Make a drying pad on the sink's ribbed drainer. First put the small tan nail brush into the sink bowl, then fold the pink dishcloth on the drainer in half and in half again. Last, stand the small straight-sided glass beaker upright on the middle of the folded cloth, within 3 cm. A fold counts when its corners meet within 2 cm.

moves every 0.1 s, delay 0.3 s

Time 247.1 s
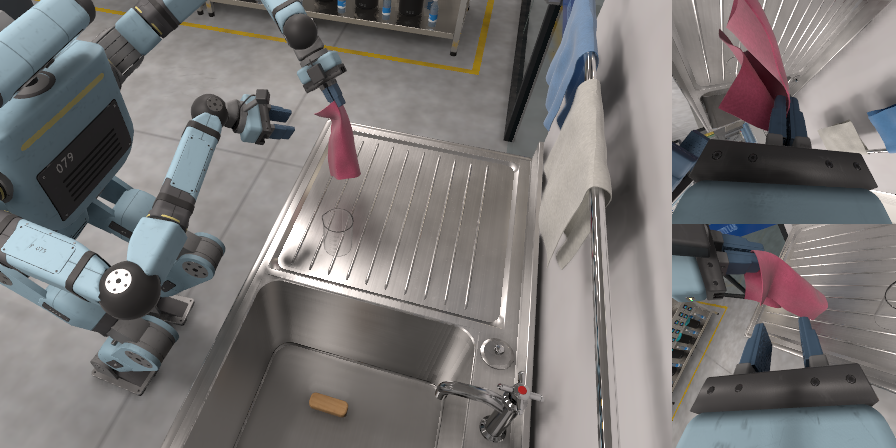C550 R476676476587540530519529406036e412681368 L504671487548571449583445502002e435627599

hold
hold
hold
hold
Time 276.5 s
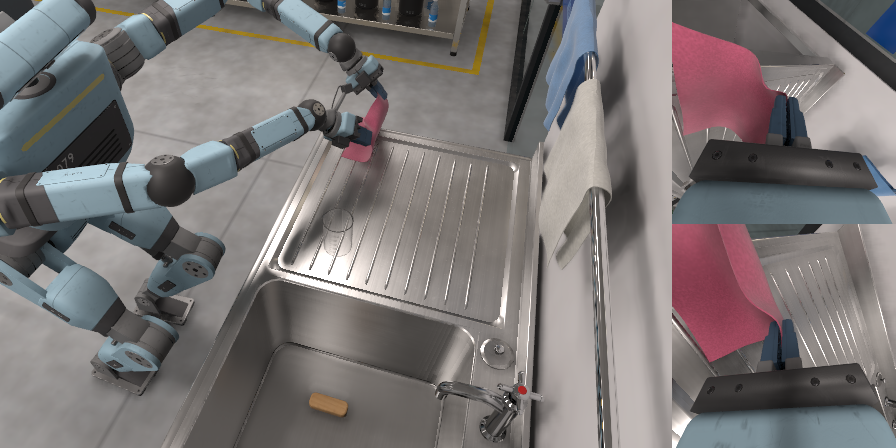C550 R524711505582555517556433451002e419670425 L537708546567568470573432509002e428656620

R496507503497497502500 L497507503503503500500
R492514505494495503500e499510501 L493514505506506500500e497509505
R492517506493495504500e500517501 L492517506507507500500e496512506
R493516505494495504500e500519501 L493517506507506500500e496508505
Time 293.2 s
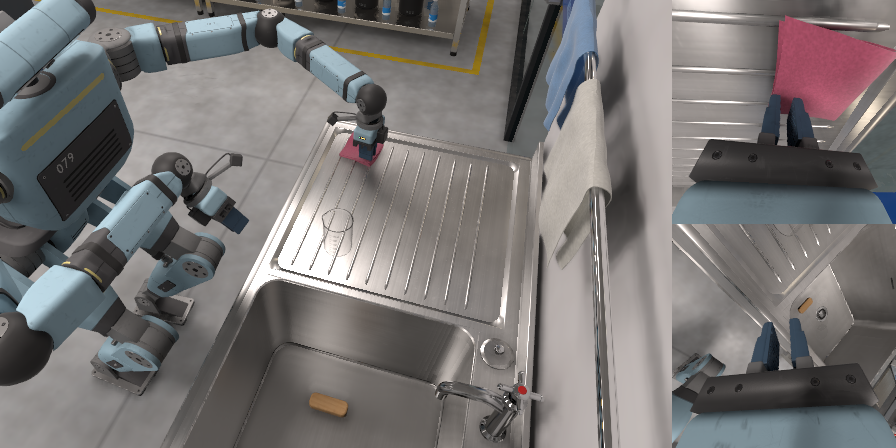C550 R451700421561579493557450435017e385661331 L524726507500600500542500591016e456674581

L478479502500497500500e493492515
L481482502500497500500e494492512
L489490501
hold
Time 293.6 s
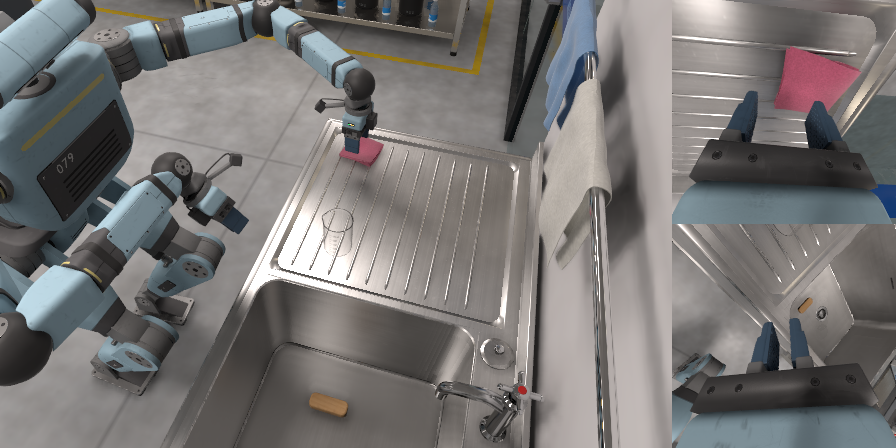C550 R451700421561579493557450435017e385661331 L515716508500600500539500592060e454669586

hold
L500501500
L499499498500500500503
L498495487500499500500
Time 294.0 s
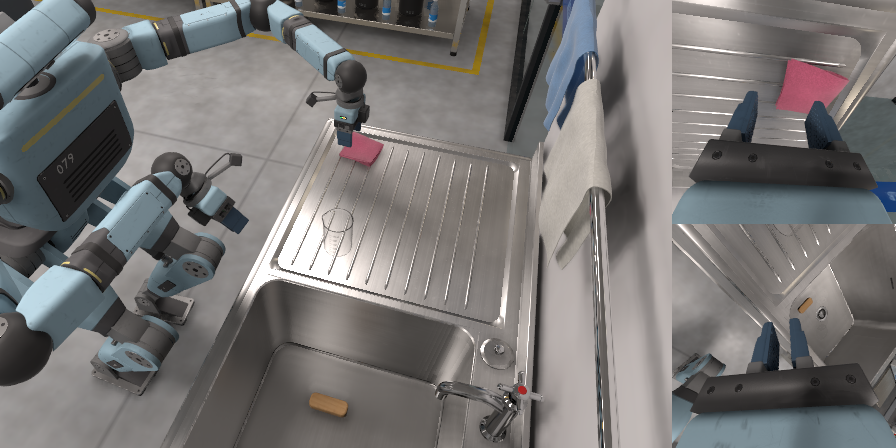C550 R451700421561579493557450435017e385662331 L511712509500600500537500593060e452666590

L498489474500499500505
L497484463500499500500
L496482457500499500505
L495482455500499500500e511488464
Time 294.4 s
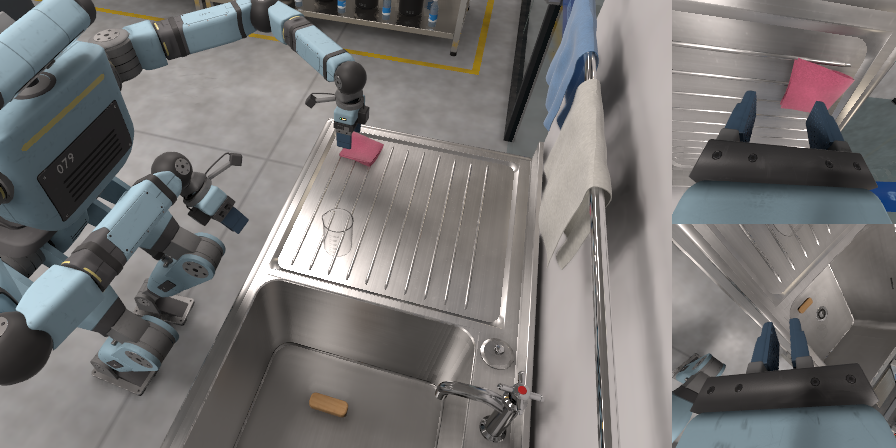C550 R451700421561579492557450435017e385662331 L511711505500600500536500593068e453666588

L495483454500499500505
L495485452500499500500
L495490451500498500505
L495495451e506494456
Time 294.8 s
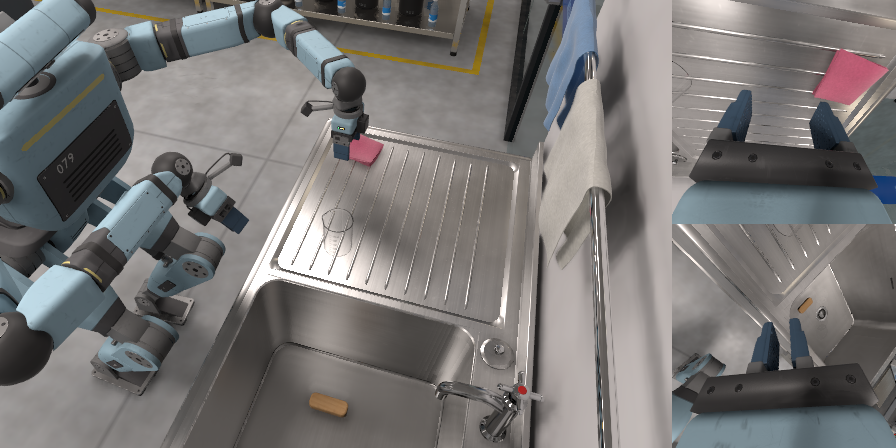C550 R451700421561579492557450435017e385661331 L509703486500600500534500594078e458662574

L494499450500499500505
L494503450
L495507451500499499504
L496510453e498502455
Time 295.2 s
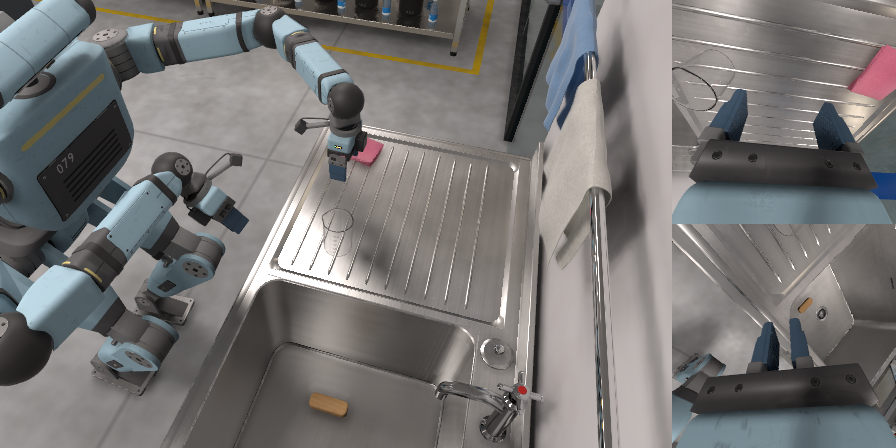C550 R451700421561579492557450435017e385661331 L507699464500600500532500595088e461660555

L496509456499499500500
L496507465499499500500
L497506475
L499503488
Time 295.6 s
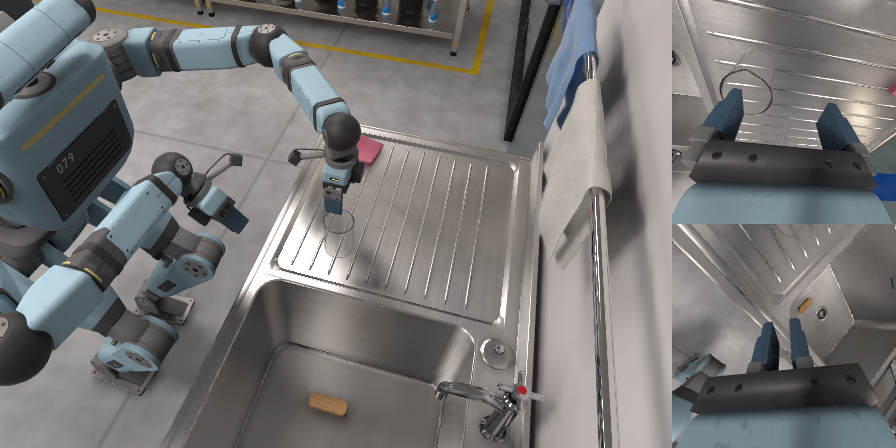C550 R451700421561579492557450435017e385661331 L504702442500600500531500595091e461661534

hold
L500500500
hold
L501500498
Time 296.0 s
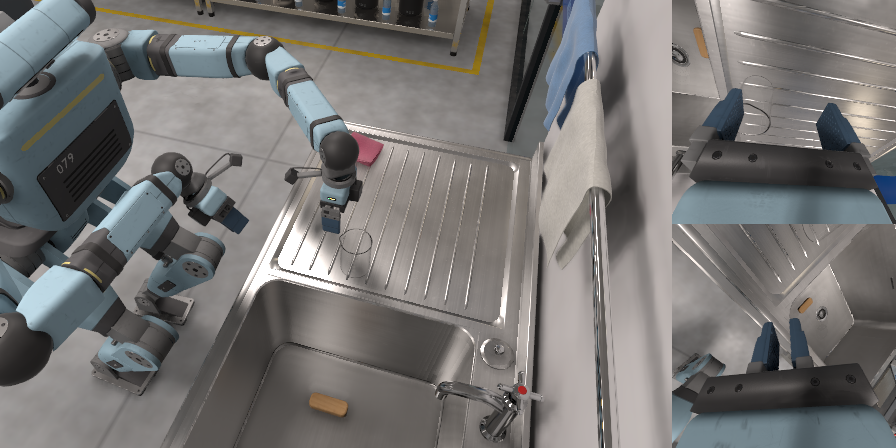C550 R451700421561579493557450435017e385661331 L503704433500600500530500595091e460662523

L506500491
L511500482
L514500475
L516500473
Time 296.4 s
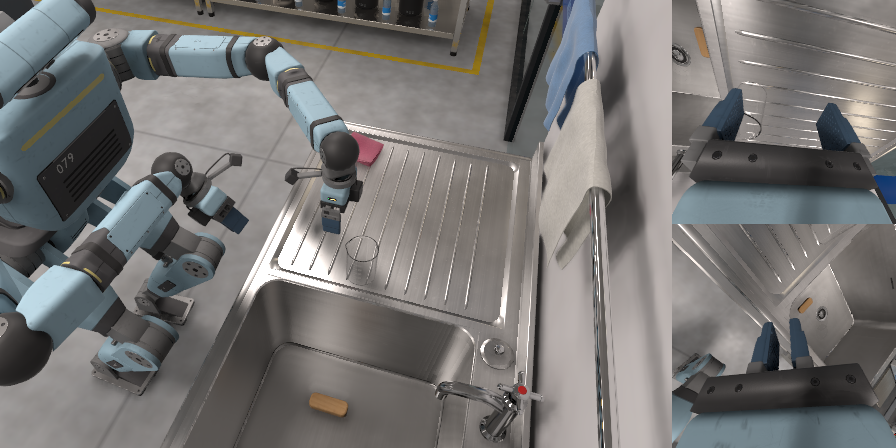C550 R451700421561579492557450435017e385661331 L504704432500600500530500595091e459662523

L514500477
L511500483
L506500491
L502500497500499499500
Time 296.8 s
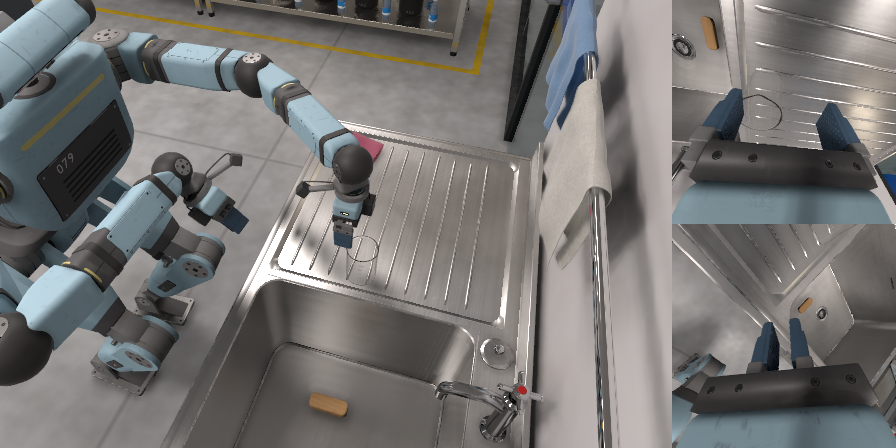C550 R451700421561579493557450435017e385661331 L509704423499600500530500595091e455664506

hold
hold
L504502492498500494500
L508506486497500489500
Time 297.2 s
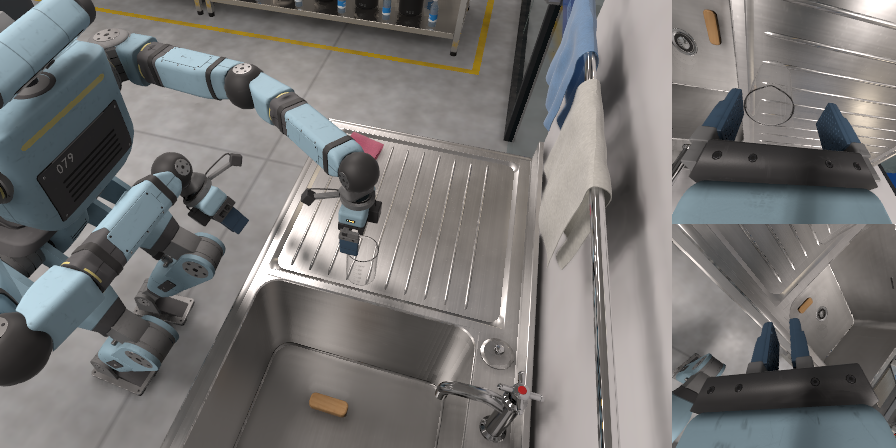C550 R451700421561579492557450435017e385661331 L512704418500600500529500596091e450664496

L508511486497500490500
L507516490498500493500
L505521495499500496500e499506498
L503524498
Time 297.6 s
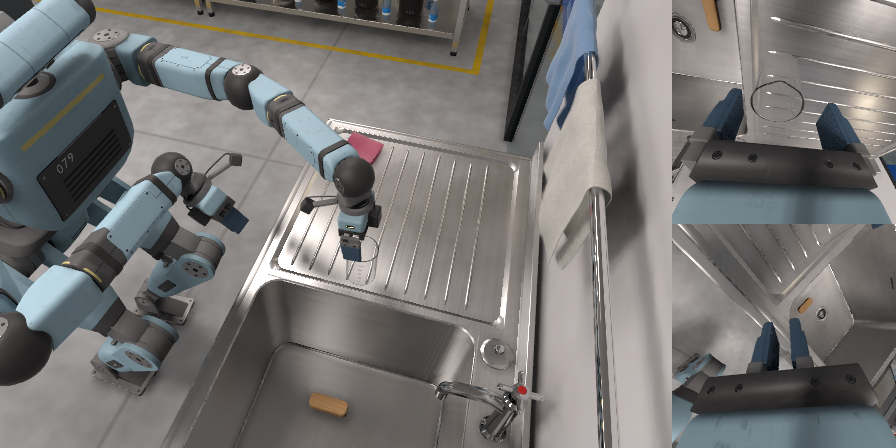C550 R451700421561579493557450435017e385661331 L515706414510599497529500596091e450665496

L502524499
L502522499
L501513500
hold
